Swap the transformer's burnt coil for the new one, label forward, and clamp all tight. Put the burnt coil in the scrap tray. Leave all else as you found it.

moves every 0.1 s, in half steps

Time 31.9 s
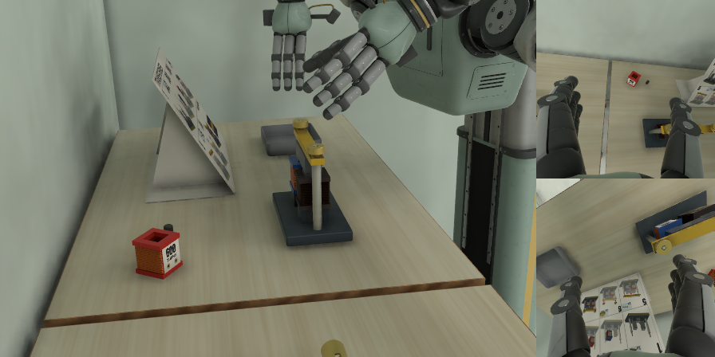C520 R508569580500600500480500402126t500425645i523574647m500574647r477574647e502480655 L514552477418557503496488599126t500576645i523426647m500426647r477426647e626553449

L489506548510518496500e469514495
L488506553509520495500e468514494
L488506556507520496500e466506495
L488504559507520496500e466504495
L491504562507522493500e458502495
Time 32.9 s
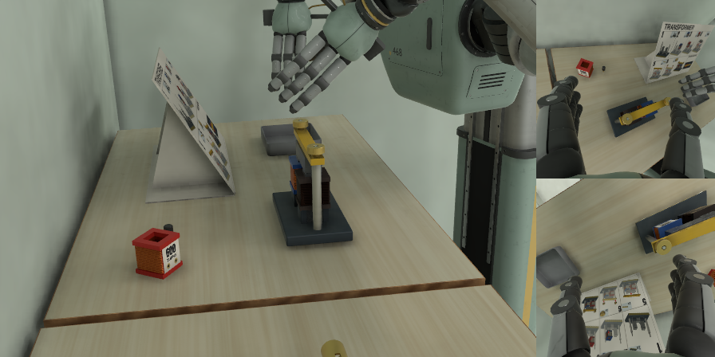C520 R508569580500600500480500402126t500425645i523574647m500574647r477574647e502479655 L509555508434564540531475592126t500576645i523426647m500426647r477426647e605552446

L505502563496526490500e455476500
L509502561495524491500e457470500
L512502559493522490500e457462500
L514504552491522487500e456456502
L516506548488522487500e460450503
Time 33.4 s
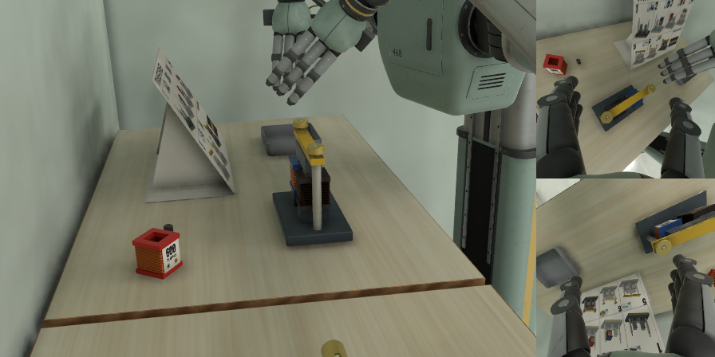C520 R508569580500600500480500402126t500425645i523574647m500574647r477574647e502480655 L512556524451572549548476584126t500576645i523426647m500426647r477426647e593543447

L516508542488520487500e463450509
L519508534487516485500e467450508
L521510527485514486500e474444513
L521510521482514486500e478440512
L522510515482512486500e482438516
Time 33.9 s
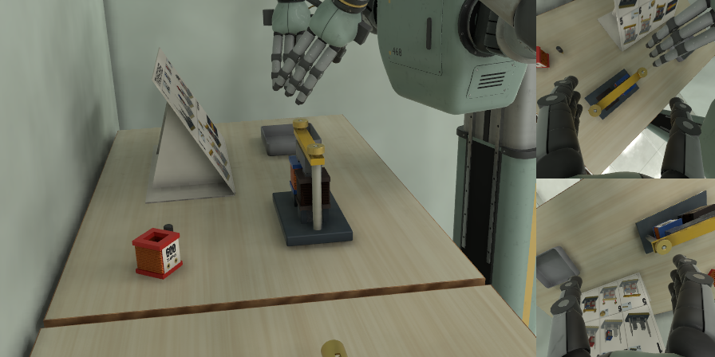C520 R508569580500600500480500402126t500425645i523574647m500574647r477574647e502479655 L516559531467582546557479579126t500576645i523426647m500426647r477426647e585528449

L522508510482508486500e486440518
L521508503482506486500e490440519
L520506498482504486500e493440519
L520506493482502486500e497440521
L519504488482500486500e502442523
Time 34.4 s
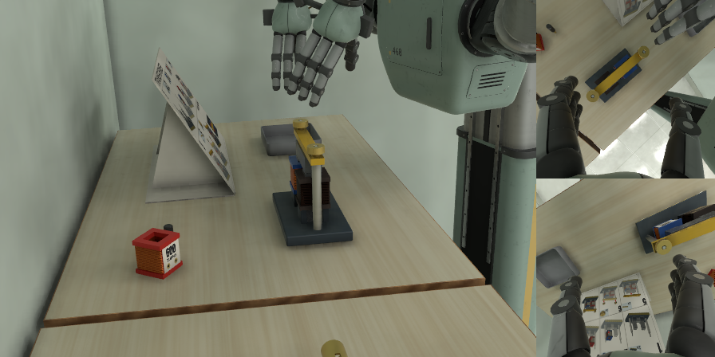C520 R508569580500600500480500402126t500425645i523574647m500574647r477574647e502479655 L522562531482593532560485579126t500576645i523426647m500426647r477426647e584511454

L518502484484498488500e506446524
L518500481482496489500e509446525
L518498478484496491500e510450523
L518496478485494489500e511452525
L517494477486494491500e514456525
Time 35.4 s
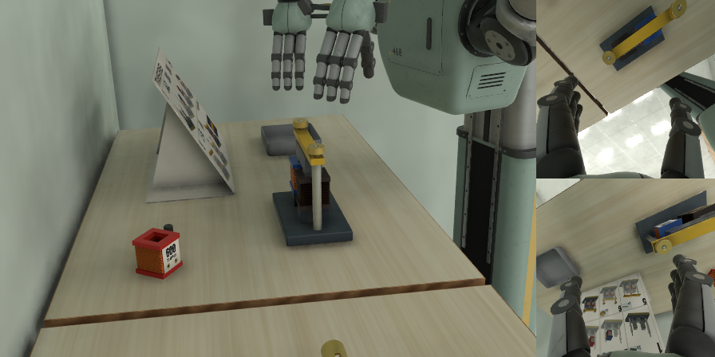C520 R508569580500600500480500402126t500425645i523574647m500574647r477574647e502479655 L531561519496600508550495587126t500576645i523426647m500426647r477426647e592488466

L512492484492492497500e513476518
L511492485493494495500e512480516
L508492488495494497500e509484513
L508492491496494498500e508488512
L507494493496496498500e507490507
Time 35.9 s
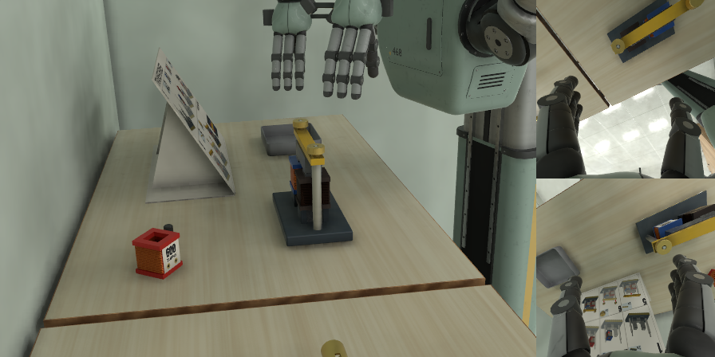C520 R508569580500600500480500402126t500425645i523574647m500574647r477574647e502480655 L533559514500600501543499590126t500576645i523426647m500426647r477426647e596483470

L506496495e503492506
hold
hold
hold
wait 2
L504498504
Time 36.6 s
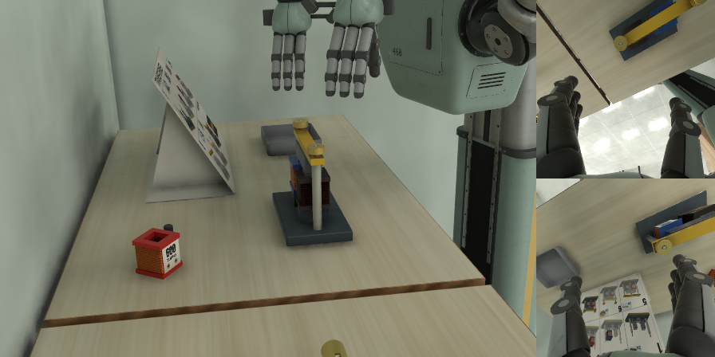C520 R508569580500600500480500402126t500425645i523574647m500574647r477574647e502479655 L534559513500600500543500590126t500576645i523426647m500426647r477426647e597482470

hold
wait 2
Li500499500r500499500
Li500492496r500492496
Li500484492r500484492
Li500481489r500481489
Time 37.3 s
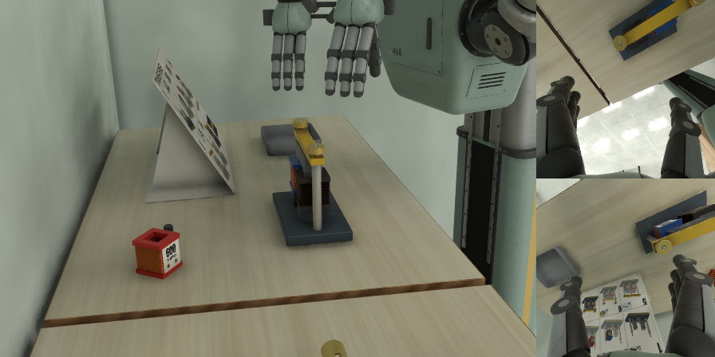C520 R508569580500600500480500402126t500425645i523574647m500574647r477574647e502479655 L534559513500600500543500590126t500576645i523419644m500426647r477419644e597482470

Li500485491r500485491
Li500487491r500487491
Li500490493r500490493
Li500493494r500493494
hold
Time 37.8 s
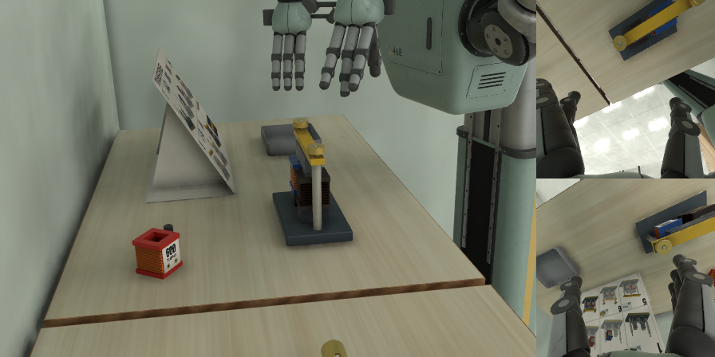C520 R508569580500600500480500402126t500425645i523574647m500574647r477574647e502479655 L534559513500600500543500590126t500576645i523400631m500426647r477400631e597482470

Ri500502499r500502499 Li500498498r500498498
Ri500509496r500509496 Li500496497r500496497
Ri500514493r500514493
Ri500522487r500522487 Li500498498r500498498
hold
Ri500513491r500513491
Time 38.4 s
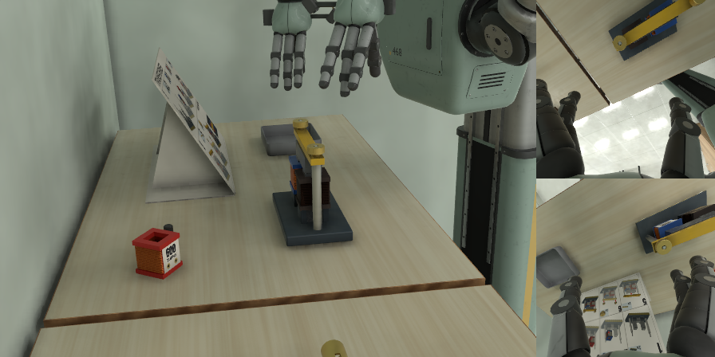C520 R508569580500600500480500402126t500425645i523594636m500574647r477594636e502479655 L534559513500600500543500590126t500576645i523397629m500426647r477397629e597482470

Ri500508494r500508494
Ri500506495r500506495
Ri500503497r500503497
hold
R501500499 L500500503
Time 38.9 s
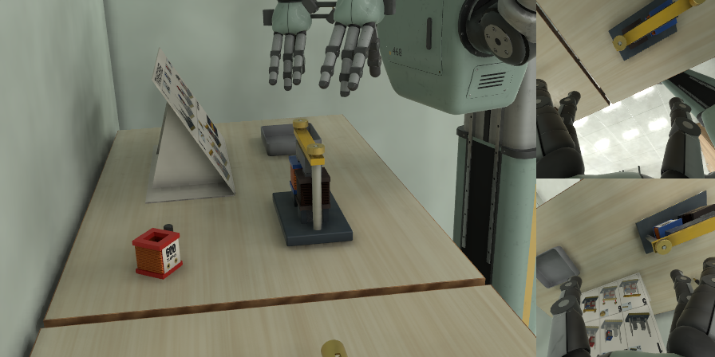C520 R508569580500600500480500402126t500424645i523602630m500574647r477602630e502479655 L534559513500600500543500590126t500576645i523397629m500426647r477397629e597482470

R502500496t500503500m500497500 L497502503t500497500m500503500
R503502492t500507500m500494500 L493506504t500494500m500507500
R503504489t500509500m500491500 L490510504t500491500m500510500
R504506486t500510500m500490500 L488512505t500489500m500510500
R504506486t500510500m500489500 L488514505500498500500t500490500m500510500
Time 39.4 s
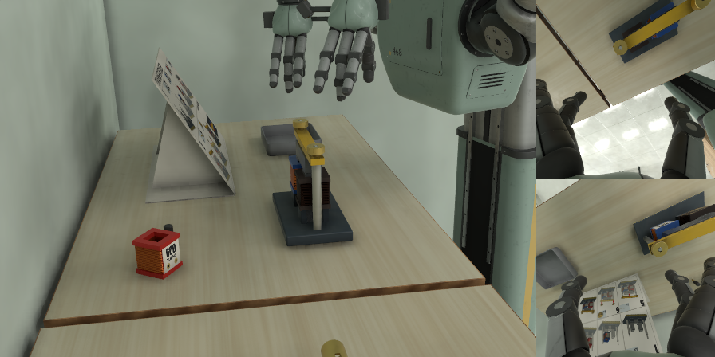C520 R508570578500600500480500402116t500432645i523602629m500566647r477602629e501480652 L532561514500600500543500590116t500568645i523397629m500435647r477397629e594483471

R505504485t500508500m500489500 L488514505t500492500m500510500
R505504485t500506499m500489499 L487514506t500494500m500511500
R505506485t500506499m500489499 L487512506t500494500m500511500
R504506486t500506500m500489500 L486512505t500494499m500511500
R502504485t500507500m500489500 L486512505t500493499m500511500
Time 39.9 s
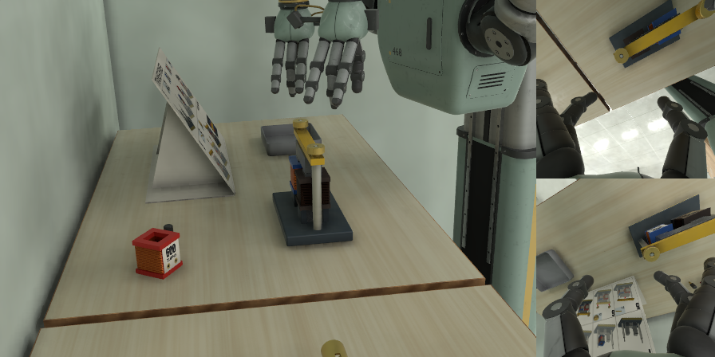C520 R509572573500600500480500402086t500443645i523602629m500548646r477602629e500480646 L527565515500600500542500591087t500556646i523397629m500452647r477397629e589483471

R502504485t500508500m500489501 L487514506t500492499m500511500
R504506486t500509500m500488500 L487514506t500492500m500512500
R505506485t500509500m500488500 L487512506t500491500m500512500
R505504485t500509500m500495500 L487512506t500491500m500505500
R504504486t500509500m500495500 L487512506t500491500m500505500
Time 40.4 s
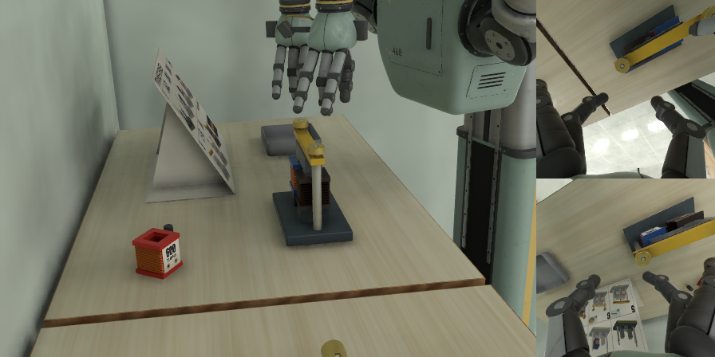C520 R509573568500600500480500402060t500454645i523602629m500532647r477602629e499480641 L523569516500600500542500591060t500546645i523397629m500468647r477397629e584484472

R504504486t500509500 L486514505t500491500m500503500
R504506486t500509500 L486514505t500490500
R505506485500502500500t500510500e504498480 L487514506t500493500
R505504485t500508499i500499501m500487497r500499501 L487512506t500492499i500502502m500514497r500502502
R505504485t500501500i500501500m500499500r500501500 L487512506t500499500i500501500m500501500r500501500
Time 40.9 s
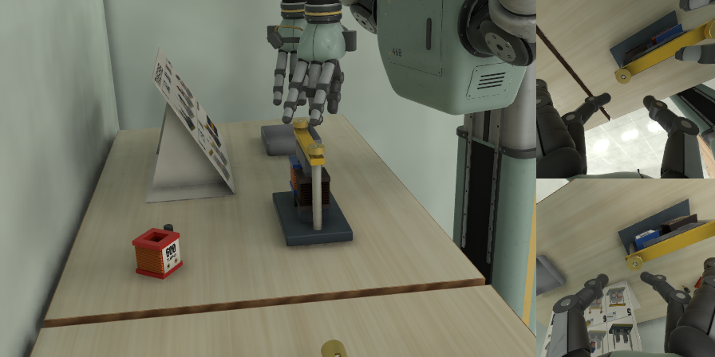C520 R510575564500600500479501402043t500467645i523602629m500527646r477602629e500480636 L519573517500600500542500591044t500534645i523397629m500473647r477397629e579485473

R504504486t500502499 L488512505t500497500i500500499r500500499
R502504487t500502500m500506501 L488512505t500498500i500499499m500494501r500499499
R502504490 L491508505t500497500
R503502495 L496504504
R501500499 L498502504
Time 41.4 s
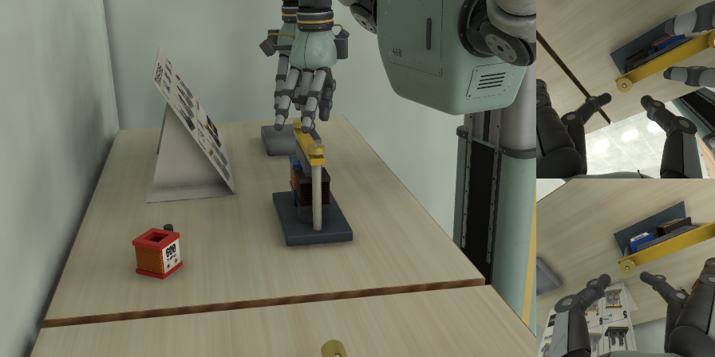C520 R510576560500600500479500402042t500469645i523603629m500529647r477603629e500481632 L516576517500600500542500591042t500531645i523397629m500471647r477397629e575486474

L500500503
hold
hold
R501508501 L501508501e497498503
R500518503 L500520500
R499532501 L499534501
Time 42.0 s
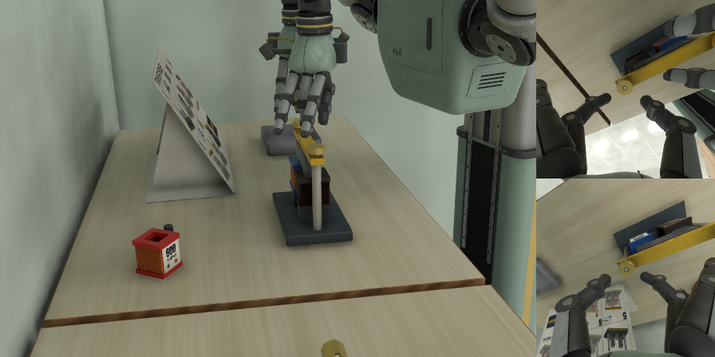C520 R510578560500600500479500402042t500469645i523603629m500529647r477603629e499482632 L516578517500600500542500591042t500531645i523397629m500471647r477397629e575486474

R499540501 L499544501
R500538503 L500540500
R501528501 L501530501
R503518503 L503518503
R503508503 L503508503
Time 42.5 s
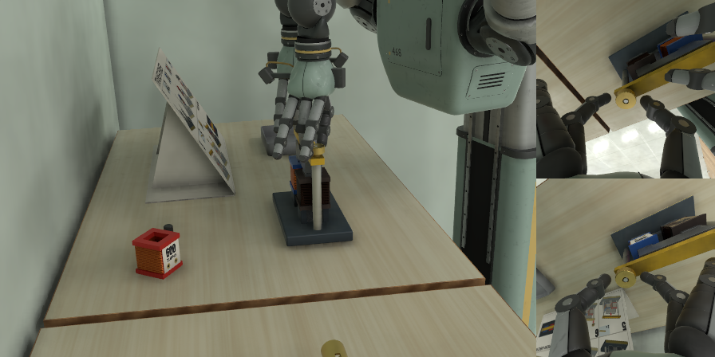C520 R509587560500600501479501402042t500469645i523603629m500529647r477603629e495486629 L515588517500600500542500591042t500531645i523397629m500471647r477397629e570491472

L501502501
L501500501
hold
Rt500502500m500498500 Lt500498500m500502500
Rt500505500m500495500 Lt500495500m500506500
Rt500508500m500492500 Lt500491500m500509500
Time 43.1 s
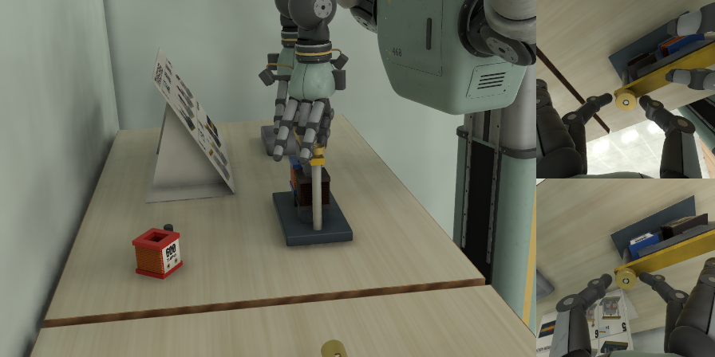C520 R509588560500600500479500402039t500471645i523603629m500527647r477603629e495487629 L515589517500600500542500591039t500529645i523397629m500473647r477397629e570491472

Rt500511500m500490500 Lt500489500m500507500
Rt500506499i500498501m500491498r500498501 Lt500493498i500502502m500510497r500502502
Rt500514495i500496504m500479492r500496504 Lt500500499i500500501m500501500r500500501
Rt500521491i500494505m500467484r500494505 Lt500493498i500501501m500510497r500501501
Rt500523490i500494505m500465482r500494505 Lt500483495i500503503m500523491r500503503
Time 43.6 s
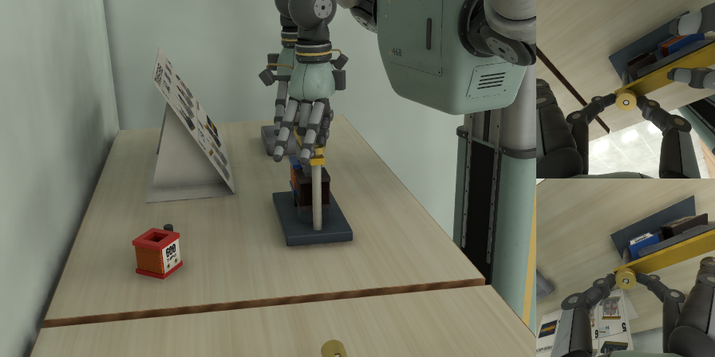C520 R509588560500600500479500402023t500479644i523599632m500520646r477599632e495487629 L515589517500600500542500591025t500523645i523399630m500480646r477399630e570491472

Rt500524489i500494505m500464481r500494505 Lt500474490i500506505m500535482r500506505
Ri500494505m500465482r500494505 Lt500474489i500508506m500535481r500508506
Ri500493505r500493505 Li500507505m500535481r500507505
Ri500493505r500493505 Li500507505r500507505
R501498501500502500500 L501498501500502500500i500507504r500507504
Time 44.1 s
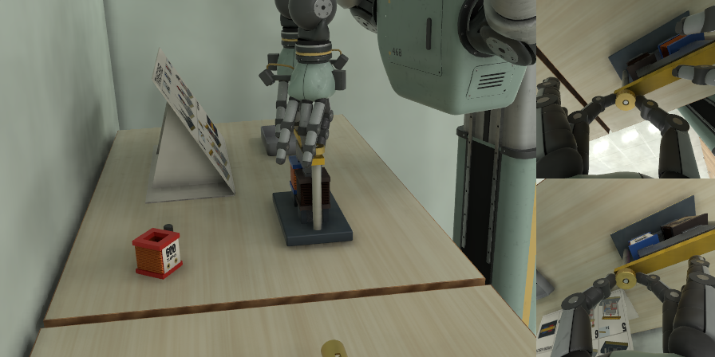C520 R509588560500600500479500402023t500479644i523590639m500520646r477590639e495487629 L515589517500600500542500591023t500521645i523408637m500481646r477408637e570491472

Rt500523490i500496502r500496502 Li500507504r500507504
R501498501500490500500 L501498501500492500500i500507504r500507504
R501498501500452500500e510488499 L501498501500452500500i500507504r500507504
R503498503500414500500i500496502r500496502 L501498501500412500500i500507504r500507504
R503498503499394499500i500495503r500495503e517482498 L501496501500394500500e495508497
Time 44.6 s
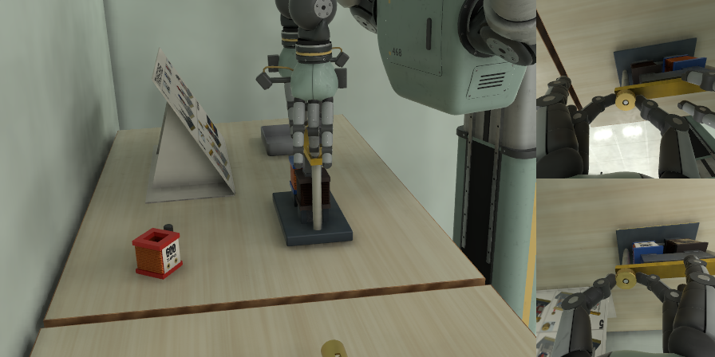C520 R509588560500600500521500402023t500479644i523585642m500520646r477585642e497485629 L515589517500600500500500600022t500521645i523419644m500481646r477419644e570492471

R503498503499390499500 L501498501500392500500
R503498503497392500500 L501498501500392500500
R503498503500390500500e517482495 L501496501500388500500e493510495
R503498503500390500500 L501498501500388500500
R503498503499392499500e520482495 L501498501500392500500
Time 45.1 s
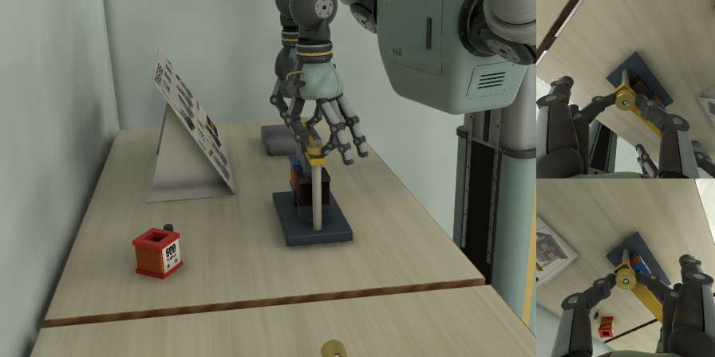C520 R509588560500600500594500467023t500479644i523581644m500520646r477581644e501480628 L515589517500600500415500553022t500521645i523421645m500481646r477421645e569495470

R503498503499390499500 L501496501501390499500
R503498503500390500500 L500496503499392499500e497496505
R503498503500390500500 L500498503499390499500e501482513
R501498504499390499500 L501496501500390500500
R501498504499392499500e520484495 L501496501500392500500
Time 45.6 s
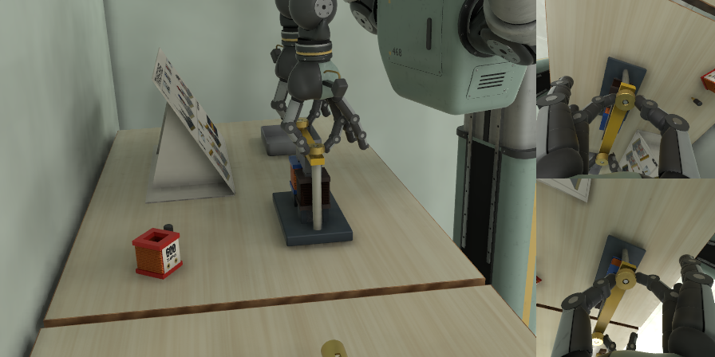C520 R509588560500600500577500563023t500479644i523581644m500520646r477581644e506476627 L516589517500600500411500455022t500521644i523421645m500481646r477421645e569495470

R501498504499392499500 L501498501500392500500
R501498504499392499500e523484493 L500498503500392500500e498496504
R501498504499392499500 L500496503500392500500e504486507
R501498504499392499500 L501496501500392500500
R501498504499390499500e500500500 L500498503500390500500e496504498
